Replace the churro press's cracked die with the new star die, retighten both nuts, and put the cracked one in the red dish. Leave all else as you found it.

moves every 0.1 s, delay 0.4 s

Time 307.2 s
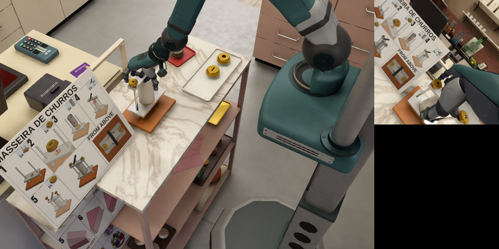C552 R466729474500600500406500533057t515500624i515600624m506543574e531598456

R495501502t500508500i500491501m500500499
R492501503501498500500t500513500i501486501m500500497
R492500503503495499500t501517500i501482500
R492500502506491498500t500510501i500490501m500500497
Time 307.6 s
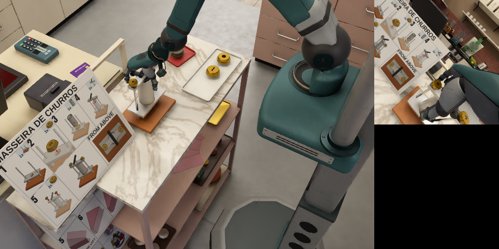C552 R465729475500600500406500533055t515500625i515596625m506543574e531598456

R493500501508488497500t500508500i500491500m500500497
R493500500509486497500t499494500i500502499m500500503
R493500499510485498500t500494499
R494500499511484498500t500496500i500502499
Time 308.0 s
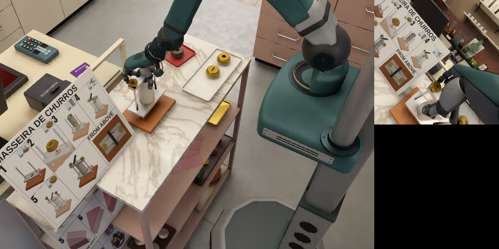C552 R463730476500600502405500530037t516512625i515585626m506544571e530599456

R496500499511484499500i500499500m500500502
R498499498512484499500t500502500
R500500498512485500500t500508499i500493500m500500499
R500500498511486500500t500501500i500499500m500501500
